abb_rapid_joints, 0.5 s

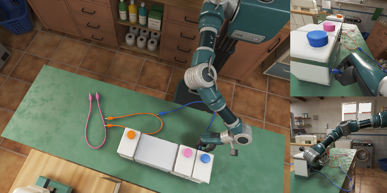R joints 80 1 -118 66 -119 96 4, 609 -23 948, 48 -8 -87, -17 -98 0, 2, tips 13 36 124, 15 62 126, 7 45 63, -10 43 56, -22 41 51. Torso joints 830. Base. Camera 816 -251 1945, -37 -11 -92, -30 96 0
MoveAbsJ [80.5,0.5,-117.6,66.0,-118.9,95.8,3.9], vmax, fine, tool0;
g_MoveTo 2.4;
Set_thumb [13.1,36.1,123.5];
Set_index [15.2,61.9,125.9];
Set_middle [6.8,45.0,62.7];
Set_ring [-10.0,42.8,55.9];
Set_little [-21.6,41.3,50.8];
Set_torso [830.0];
Set_base [0.0,0.0,0.0];

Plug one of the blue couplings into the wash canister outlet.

MoveAbsJ [80.5,-0.3,-117.1,63.2,-118.7,95.3,2.6], vmax, fine, tool0;
g_MoveTo 0.0;
Set_thumb [23.2,71.5,104.8];
Set_index [24.2,20.7,101.9];
Set_middle [6.7,45.2,63.3];
Set_ring [-10.1,43.0,55.7];
Set_little [-21.1,40.9,51.4];
Set_base [0.1,0.0,0.0];
